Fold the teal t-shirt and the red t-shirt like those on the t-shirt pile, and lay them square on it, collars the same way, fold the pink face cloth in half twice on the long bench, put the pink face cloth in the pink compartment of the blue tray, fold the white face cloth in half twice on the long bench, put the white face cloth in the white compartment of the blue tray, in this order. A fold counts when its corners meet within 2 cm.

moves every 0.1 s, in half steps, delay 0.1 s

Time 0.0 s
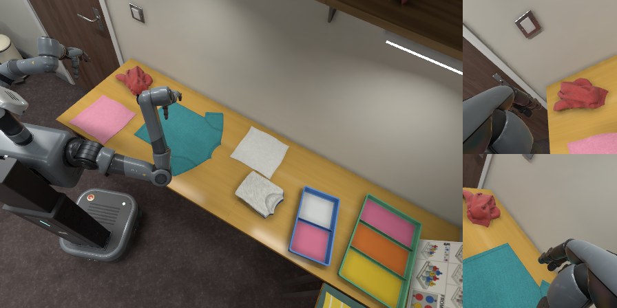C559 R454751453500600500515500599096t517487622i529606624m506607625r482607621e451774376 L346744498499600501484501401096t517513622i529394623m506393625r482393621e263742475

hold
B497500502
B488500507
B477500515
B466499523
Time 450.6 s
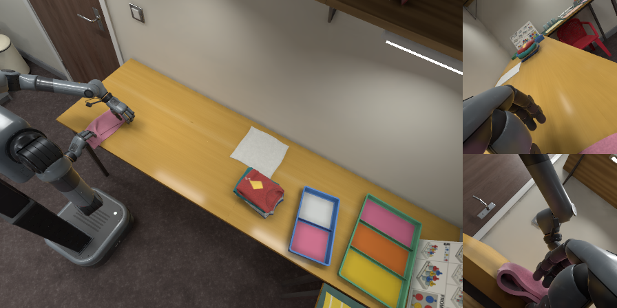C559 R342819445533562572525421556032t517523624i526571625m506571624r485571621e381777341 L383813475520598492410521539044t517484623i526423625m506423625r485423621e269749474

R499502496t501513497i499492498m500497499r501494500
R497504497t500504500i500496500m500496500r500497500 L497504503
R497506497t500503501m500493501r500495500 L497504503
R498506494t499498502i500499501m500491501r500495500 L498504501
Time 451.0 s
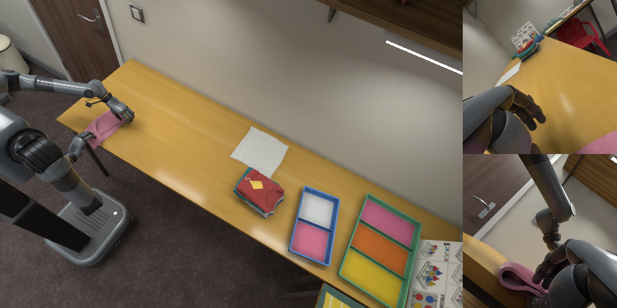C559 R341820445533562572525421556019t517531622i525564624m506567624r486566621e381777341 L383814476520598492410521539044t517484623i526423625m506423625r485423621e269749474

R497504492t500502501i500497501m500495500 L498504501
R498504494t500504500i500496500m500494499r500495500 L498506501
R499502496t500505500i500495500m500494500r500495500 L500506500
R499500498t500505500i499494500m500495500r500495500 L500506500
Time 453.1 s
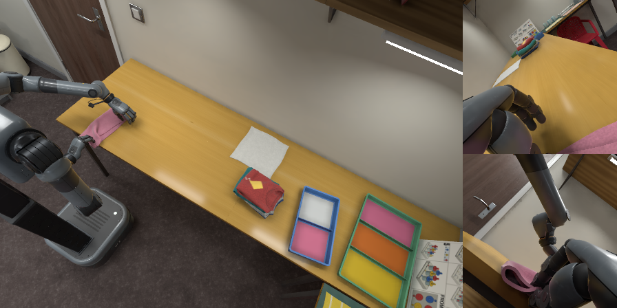C559 R341821443533561572525421556000t516536625i524553626m506553626r487549622e381777341 L384818479520598492410521539044t517483623i526423625m506423625r485423621e272751473

L506502511
L507500512
L506500511
L505500509
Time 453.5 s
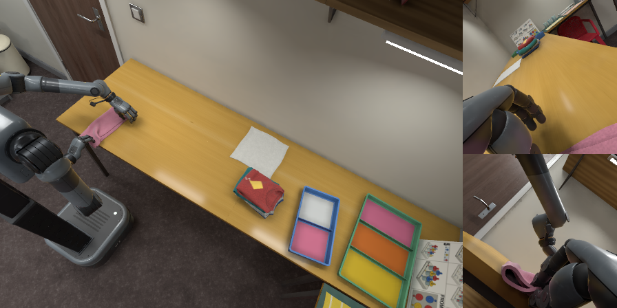C559 R341821443533561572525421556000t516536625i524553626m506553626r487549622e381777341 L386818481519598492410521539044t517484623i526423625m506423625r485423621e274750473

hold
L503500503t499501501
hold
hold
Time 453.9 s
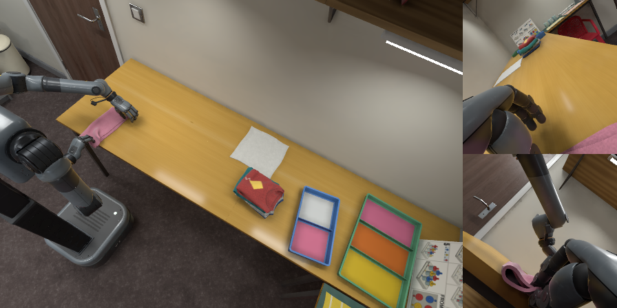C559 R341821443533561572525421556000t516536625i524553626m506553626r487549622e381777341 L386818482520598492410521539045t517484624i526423625m506423625r485423621e275750473

hold
L501500504
L502500506t499500499
L503500508
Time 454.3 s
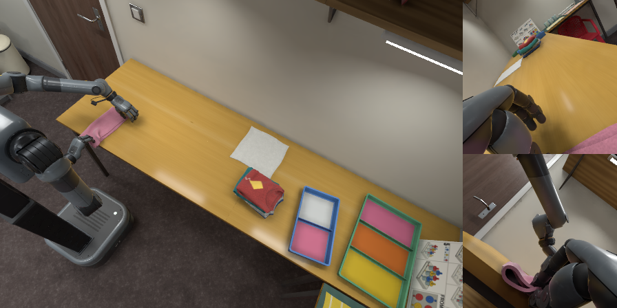C559 R341821443533561572525421556000t516536625i524553626m506553626r487549622e381777341 L387818482520598492410521539045t517484624i526423625m506423625r485423621e276750473

L503502509
L505502509
L507500508
L505500507
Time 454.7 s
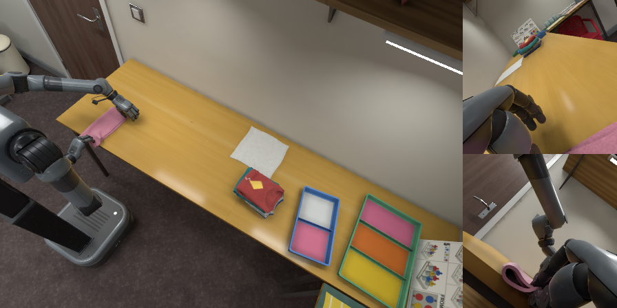C559 R341821443533561572525421556000t516536625i524553626m506553626r487549622e381777341 L388818484520598492410521539045t516484623i526423625m506423625r485423621e277750473

L502500506t500499500
Lt500499500
hold
L502498499
L502494499t500501500
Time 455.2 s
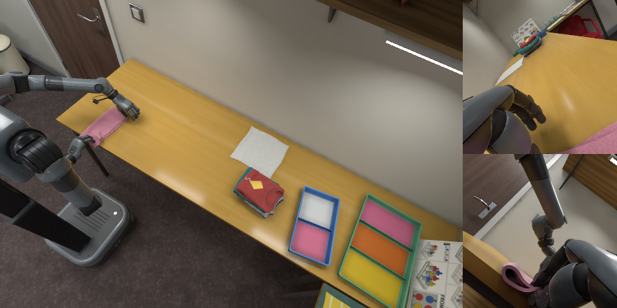C559 R341821443533561572525421556000t516536625i524553626m506553626r487549622e381777341 L388818485520598492410521539044t516483623i526423625m506423625r485423621e278750472

L501486502e496490508
L499482503e495486508
L500480500
L498478501t501500500
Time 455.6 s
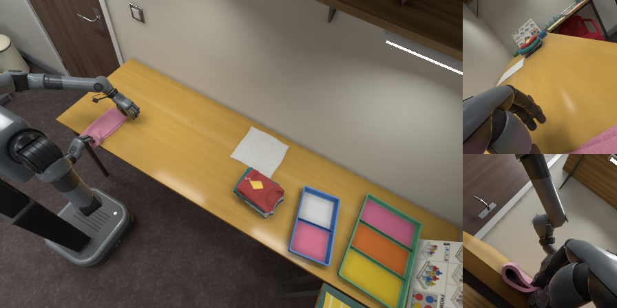C559 R341821443533561572525421556000t516536625i524553626m506553626r487549622e381777341 L388816485520598492411521539045t516484623i526423625m506423625r485423621e278748474

L494476507501500502500
L486476514501502504500
L472474521502502506500
L462472529505502507500
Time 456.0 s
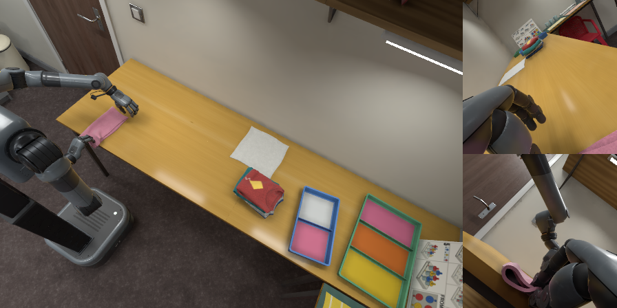C559 R341821443533561572525421556000t516536625i524553626m506553626r487549622e381777341 L387811487518598492410520540045t517484623i526423625m506423625r485423621e276746475

L454472538506502511500
L452472543505504513500
L451472548505504513500
L453476547505504513500
